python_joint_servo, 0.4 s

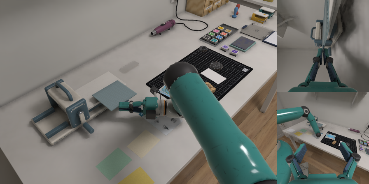R joints 17 0 135 69 61 37, 394 -115 348, 35 90 -27, 94 -33 13, 96. L joints 18 69 90 64 -102 70, 506 501 77, 4 100 0, 0 0 -100, 3. Torso joints 530. Camera -108 414 743, 72 3 -69, 2 -100 -2
right.servo_j([0.292, -0.009, 2.349, 1.200, 1.073, 0.653])
right.gripper.move(0.096)
left.servo_j([0.308, 1.213, 1.576, 1.124, -1.787, 1.216])
left.gripper.move(0.003)
torso.move(0.530)

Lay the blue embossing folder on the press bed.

left.servo_j([0.403, 1.279, 1.285, 1.006, -1.634, 1.039])
left.gripper.move(0.000)
